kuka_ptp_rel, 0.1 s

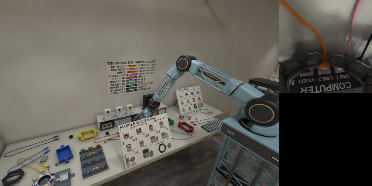R joints 81 69 6 87 19 2 -100, 278 -795 823, 18 -37 -91, 98 5 17, 8, tips 0 -17 159, 30 94 176, 0 14 160, -30 95 177. Torso joints 691. Base. Camera 896 219 1636, -44 -81 -39, -88 46 5

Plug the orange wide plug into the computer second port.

PTP_REL {A1 0.24, A2 0.10, A3 0.19, A4 -0.35, A5 -0.36, A6 0.37, A7 -0.33}
GRIP(0.0)
SET_thumb({thumb_x 0.0, thumb_y 1.0, thumb_z -1.0})
SET_middle({middle_x 0.0, middle_y -1.0, middle_z -1.0})
